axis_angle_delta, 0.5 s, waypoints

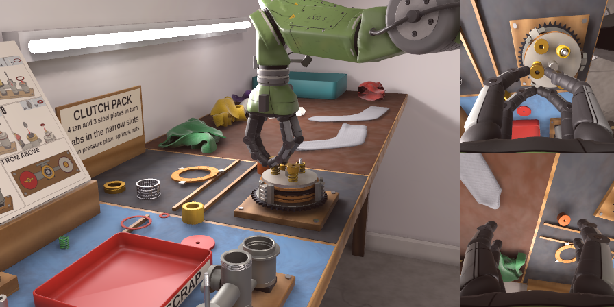R 455 -338 141, 1 0 -100, -12 99 0, 126, tips 18 -74 147, 18 74 147, -18 74 147, -18 -74 147. L 405 -44 105, 0 0 -100, -97 23 0, 20, tips 18 18 147, 18 -19 147, -18 -7 142, -18 7 142. Base. Camera 247 833 391, 25 -92 -29, -96 -26 -1

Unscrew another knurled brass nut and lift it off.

right position: 0.0 0.0 0.0; rotation: -0.99 0.10 0.04 0.1
left position: 1.2 -1.2 0.0; rotation: 0.00 0.00 -1.00 59.5; gripper: 2.8; thumb: 0.0 0.5 -0.1; index: 0.0 -0.3 -0.1; middle: 0.0 -0.4 0.0; ring: 0.0 0.4 0.0
base: 0.0 0.0 0.0
